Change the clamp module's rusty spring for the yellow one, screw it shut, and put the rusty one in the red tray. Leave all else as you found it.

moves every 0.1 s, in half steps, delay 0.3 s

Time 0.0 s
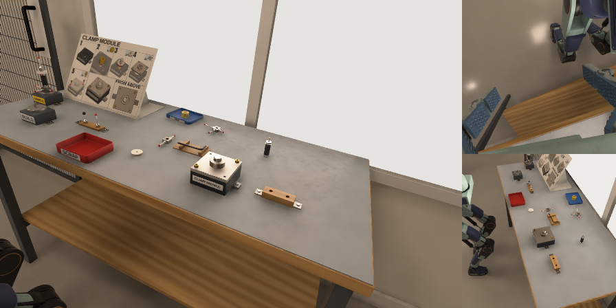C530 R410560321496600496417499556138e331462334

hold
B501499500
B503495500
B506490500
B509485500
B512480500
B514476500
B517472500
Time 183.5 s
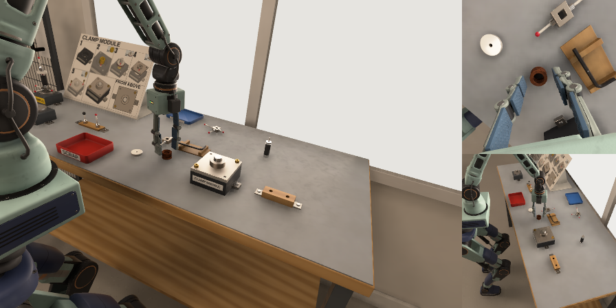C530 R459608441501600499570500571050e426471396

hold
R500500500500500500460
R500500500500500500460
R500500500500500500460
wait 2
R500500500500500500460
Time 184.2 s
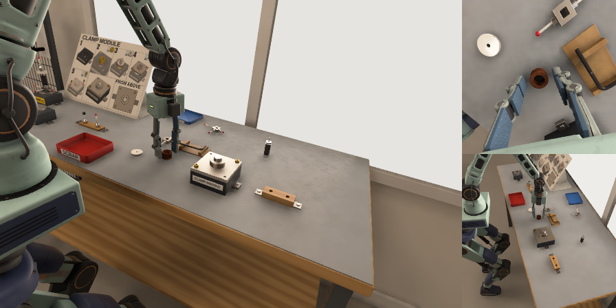C530 R459609440501600499570500571050e426471397

R500500500500500500460
hold
hold
hold
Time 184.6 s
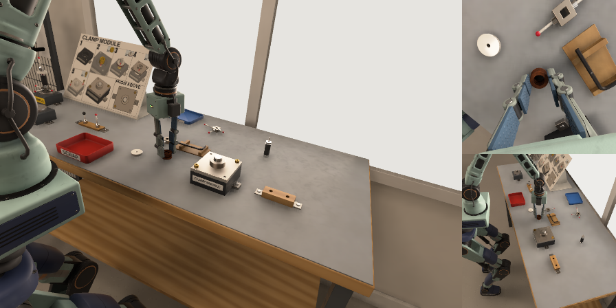C530 R459609440501600499570500571031e426471397

R502482499
R497464500
R472454499500496500500
R441454495500494500500
R412458493498492501500
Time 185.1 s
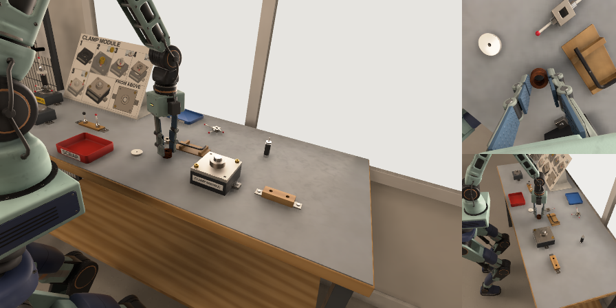C530 R459607440501600500570500571031e426471396

R398468494498492501500
R394478495498494501500
R392484496498494501500
R390490497500492503500
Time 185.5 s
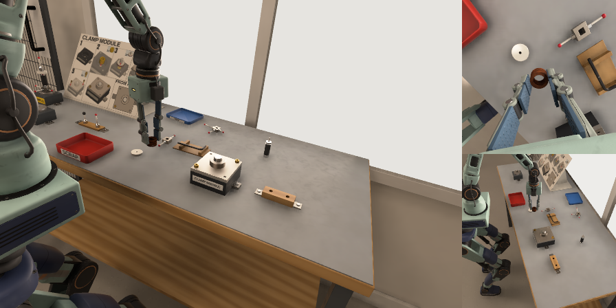C530 R445597439501600500567500574031e417465387

R386496498500492503500
R390502497501492502500
R392508496500492500500
R409514496500494503500
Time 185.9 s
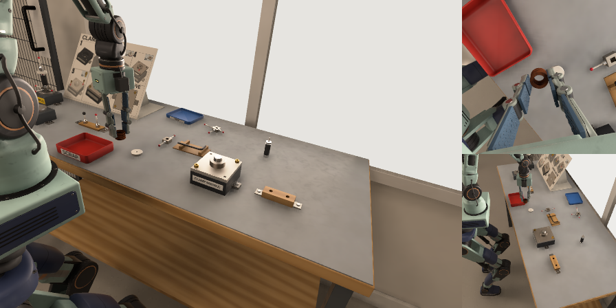C530 R420594438501600499563500578031e409462379

R428518497500494503500
R462512499
R487504500
hold
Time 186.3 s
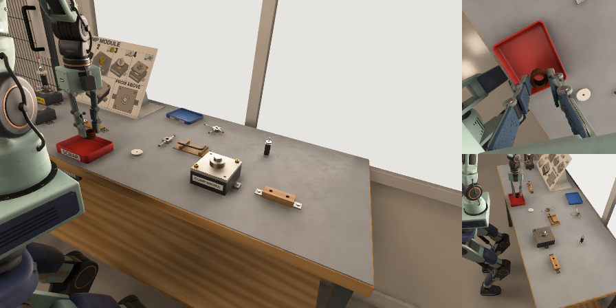C530 R397597437501600499558500581031e403462379

hold
R502518503
R502538503
R501546502
